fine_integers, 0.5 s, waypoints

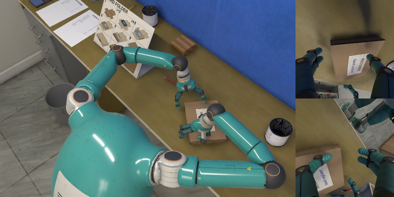R 342 -158 73, -15 34 -93, -62 70 36, 61, tips 0 -39 137, 12 39 139, -12 39 139. L 506 -50 57, -5 -34 -94, 63 -74 24, 111, tips 0 65 146, 12 -64 147, -12 -64 147. Base. Camera -272 -508 1302, 43 42 -80, 62 -78 -7
34174,-15755,7335,10516,-28701,-5973,6050,0,-3879,13722,1151,3891,13875,-1152,3873,13879,50602,-5007,5729,26644,9292,-2276,11133,0,6467,14566,1152,-6379,14717,-1151,-6373,14682,0,0,0

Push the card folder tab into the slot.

34983,-19228,7470,9759,-29530,-6845,7463,0,-4760,14532,1151,4792,14688,-1151,4769,14694,54284,-3536,5099,27692,9443,-2339,11176,0,6540,14570,1152,-6416,14709,-1151,-6310,14683,10,7,5
